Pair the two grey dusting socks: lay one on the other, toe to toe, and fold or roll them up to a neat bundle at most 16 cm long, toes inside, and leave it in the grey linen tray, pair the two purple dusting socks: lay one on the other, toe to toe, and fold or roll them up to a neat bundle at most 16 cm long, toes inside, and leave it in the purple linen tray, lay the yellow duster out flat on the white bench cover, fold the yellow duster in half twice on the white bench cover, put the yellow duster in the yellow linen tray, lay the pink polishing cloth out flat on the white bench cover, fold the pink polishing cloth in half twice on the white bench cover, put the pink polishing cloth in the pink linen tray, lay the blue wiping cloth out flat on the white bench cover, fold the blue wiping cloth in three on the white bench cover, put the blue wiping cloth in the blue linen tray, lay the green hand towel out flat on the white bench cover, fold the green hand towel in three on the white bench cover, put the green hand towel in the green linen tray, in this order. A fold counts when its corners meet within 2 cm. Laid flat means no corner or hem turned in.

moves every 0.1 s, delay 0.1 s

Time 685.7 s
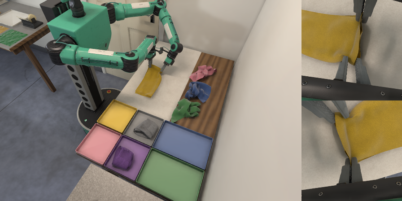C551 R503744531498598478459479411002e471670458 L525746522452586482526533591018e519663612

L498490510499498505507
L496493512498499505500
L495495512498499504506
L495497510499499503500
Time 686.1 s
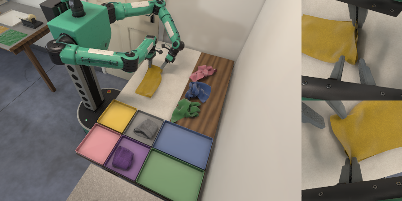C551 R503745531498598478459479411002e471670458 L525742526446582479521537590032e517663616

L496498507500499503500
L497499503
hold
hold
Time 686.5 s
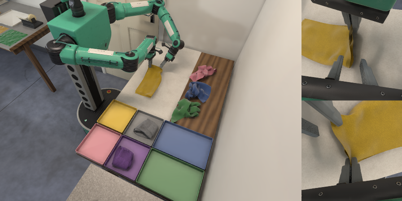C551 R503745531498598478459479411002e471670458 L524742530443579478518539590038e516664619

L494503499498499500505
L489508498496498501503
L484512498495497502500
L482513497495497502500
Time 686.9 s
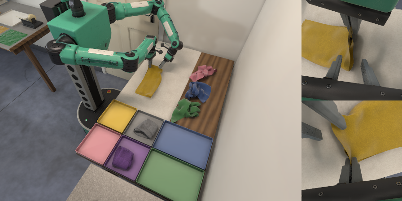C551 R503745531498598478459479411002e471670458 L521744529443578474516542589040e515665621

L483511497495497502500
L485509497496497502496e498506503
L490505496
L495500495499500500492
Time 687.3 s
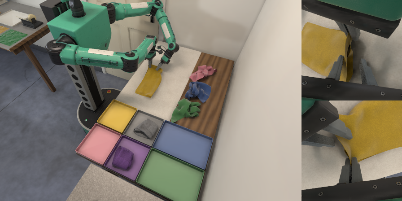C551 R502745531498598478459479411002e471670458 L515749528442574467511548587037e513669624

L498498496
L499498498
hold
hold
hold
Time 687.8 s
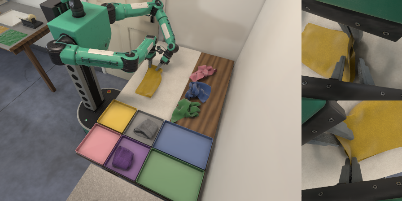C551 R503745531498598478459479411002e471670458 L514749527442574466511548587029e514669623

L499499498500500500492
L499499498500500500484
L499498497
L499498497500500500495
L499498497
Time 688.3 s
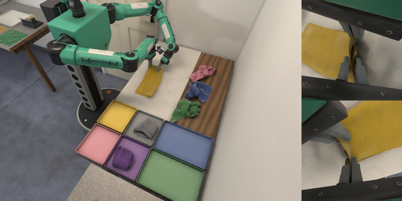C551 R503745531498598478459479411002e471670458 L515749526442574466511549587005e514669622

L499498498
hold
L499499499500500500495
hold
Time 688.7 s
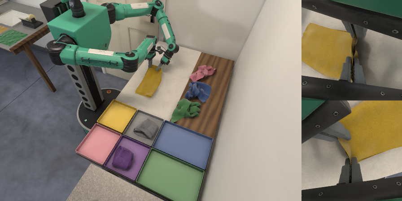C551 R503745531498598478459479411002e471670458 L515748525442574466511549587002e514669622

hold
hold
R499499500500500500514
R499499500500500500507
hold
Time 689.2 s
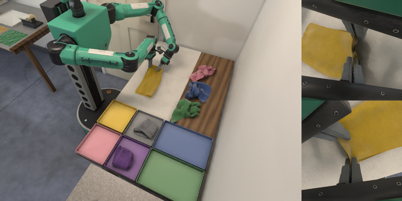C551 R503745531498598478459479411004e471670458 L515748525441574466511549587002e514669622

hold
R498499499500500500508
hold
hold
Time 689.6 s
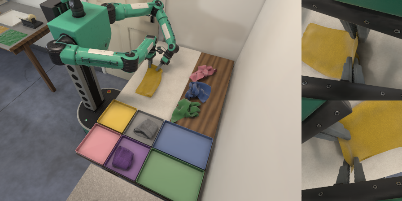C551 R502745531498598478459479411016e471670458 L515748525441574466511549587002e514669622

hold
R499499500500500500508
hold
hold
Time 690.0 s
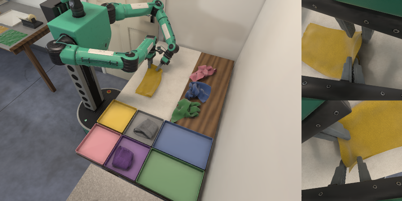C551 R502745531497598478459479411024e471670458 L515748525441574466511549587002e514669622

hold
R498496499502500499500
R496491498505501499500
R494486497509501499500
R492482497512501499500
